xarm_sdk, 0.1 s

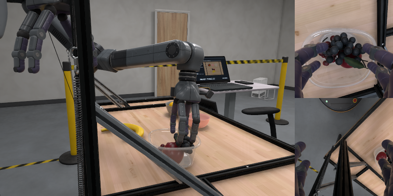R 452 31 348, 0 0 -100, 0 100 0, 151, tips 22 -87 176, 22 87 176, -22 87 176, -22 -87 176. L 658 334 98, 0 -17 -98, 49 -86 15, 69, tips 22 47 176, 22 -41 176, -22 -62 176, -22 64 176. Camera 858 -335 374, -44 87 -22, 90 44 -1
right.set_servo_cartesian([451.6, 30.6, 348.2, -180.0, 0.0, -180.0])
right.set_gripper_position(850)
right.move_thumb(22.1, -87.4, 176.0)
right.move_index(22.1, 87.2, 176.1)
right.move_middle(-22.1, 87.2, 176.1)
right.move_ring(-22.1, -87.2, 176.1)
left.set_servo_cartesian([657.7, 334.0, 98.1, 171.4, 5.1, 29.2])
left.set_gripper_position(386)
left.move_thumb(22.5, 46.6, 175.7)
left.move_index(22.1, -41.3, 175.5)
left.move_middle(-22.1, -61.8, 175.9)
left.move_ring(-22.1, 63.5, 176.1)

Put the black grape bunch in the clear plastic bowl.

right.set_servo_cartesian([451.6, 30.7, 348.3, -180.0, 0.0, -180.0])
left.set_servo_cartesian([657.3, 337.2, 110.9, 171.5, 5.2, 29.2])
left.set_gripper_position(384)
left.move_thumb(22.5, 46.5, 175.8)
left.move_index(22.1, -40.7, 175.3)
left.move_middle(-22.1, -62.2, 175.8)
left.move_ring(-22.1, 63.9, 176.1)
